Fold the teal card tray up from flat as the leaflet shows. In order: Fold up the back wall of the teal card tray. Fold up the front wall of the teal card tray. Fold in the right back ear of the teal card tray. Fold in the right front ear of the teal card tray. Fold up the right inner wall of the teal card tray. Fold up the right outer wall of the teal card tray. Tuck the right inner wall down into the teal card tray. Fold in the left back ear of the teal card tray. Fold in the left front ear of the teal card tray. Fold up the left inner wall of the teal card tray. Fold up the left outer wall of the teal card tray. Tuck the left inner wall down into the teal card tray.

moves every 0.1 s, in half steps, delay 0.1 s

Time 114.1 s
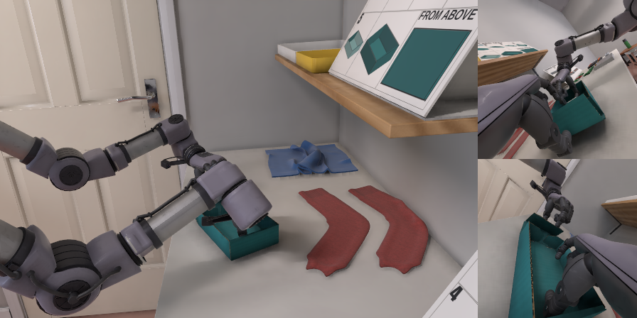C521 R491621445501594534499466594042t515507614i524584619m505544574r489540566l473538559e421595373 L475610473535579450454561565041t516492618i524415619m505456574r489460566l473463559e381586471

L509486477
L508488476
L508492476
L506496480t498500501
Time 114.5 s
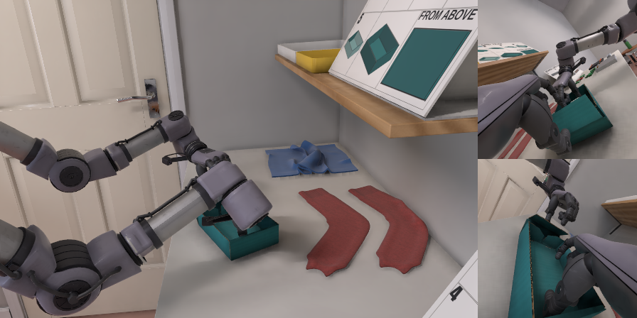C521 R491621445501594534499466594042t515507614i524584619m505544574r489540566l473538559e421595373 L477607469535579450454561565038t516489617i524415619m505456574r489460566l473463559e383586469

Lt498502501
hold
L498504497500500500500t497503501
Lt497504501
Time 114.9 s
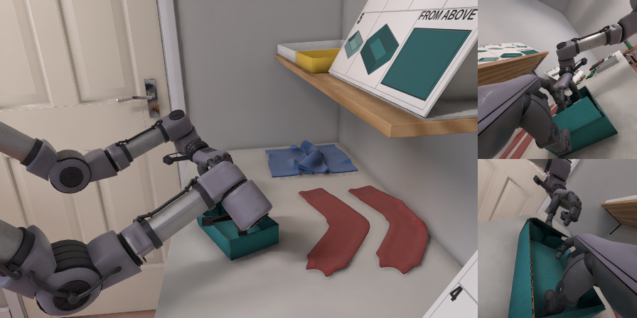C521 R491621445501594534499466594041t515507614i524584619m505544574r489540566l473538559e421595373 L478606468535579450454561565038t516489617i524415619m505456574r489460566l473463559e383586468

hold
L495506496t497504501
Lt497505501
hold
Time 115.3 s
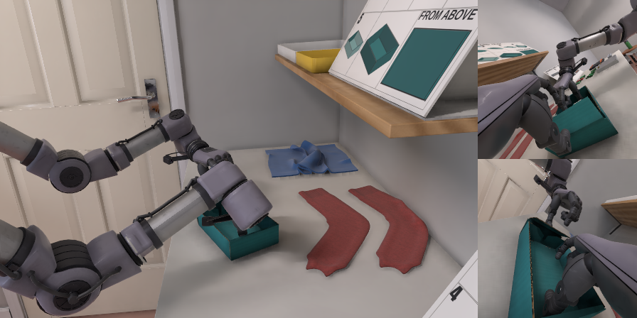C521 R491621445501594534499466594042t515507614i524584619m505544574r489540566l473538559e421595373 L478606468535579450454561565039t515490618i524415619m505456574r489460566l473463559e383586468

Lt497505501
hold
hold
Lt498504501
